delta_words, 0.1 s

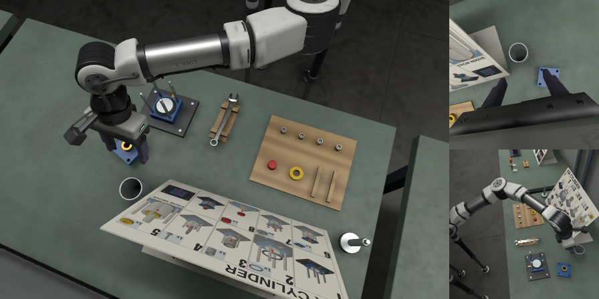R -248 590 204, -12 95 -30, -93 0 38, 74. Base. Camera 747, -5 94 33, 100 5 0

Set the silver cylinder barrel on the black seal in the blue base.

R left 11 down 26 near 39 tipnear 5 tipleft 2 close 4
